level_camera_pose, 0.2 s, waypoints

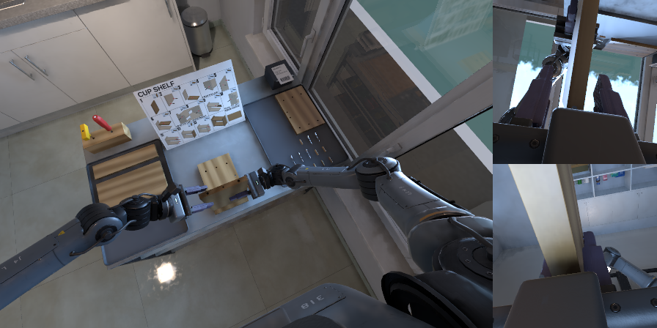R -59 805 155, -92 -1 -39, 39 0 -92, 20. L -131 675 122, 72 62 30, -39 0 92, 47. Base. Camera 964, 0 94 33, 100 0 0
R485701289408499461539500408020 L467669280572562530461500592047 B500500500

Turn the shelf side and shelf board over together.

R485701288408500461539500408000 L466673280580549534461500592047
